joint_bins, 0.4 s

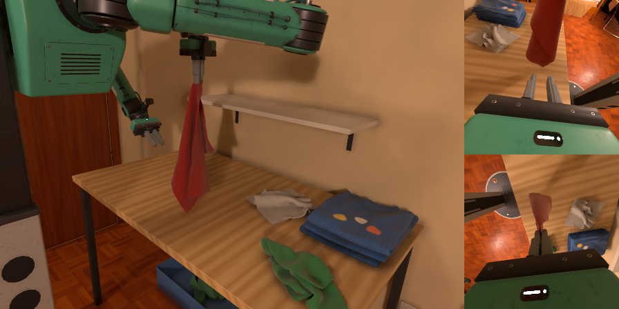R joints 83 31 -79 124 89 -100 2, 433 -71 493, 0 0 -100, 100 0 0, 3. L joints 87 48 -146 107 28 24 24, 426 164 232, 0 -85 -53, -100 -1 1, 22. Torso joints 877. Base. Camera -223 -848 584, 69 65 -32, 69 -72 4

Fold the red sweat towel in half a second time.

128 128 128 128 128 128 128 0 128 128 128 128 128 128 128 50 128 128 128 128
